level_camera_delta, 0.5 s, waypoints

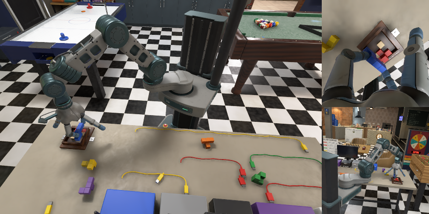R -385 613 449, 0 100 1, 5 -1 100, 55, tips 0 -36 157, 115 0 146, 0 39 157, -116 0 145. Base. Camera 695, 1 72 70, 100 -1 0

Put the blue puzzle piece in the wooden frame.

R501511499500503503485t500503499i500500499m500494499r500500500 B500500500
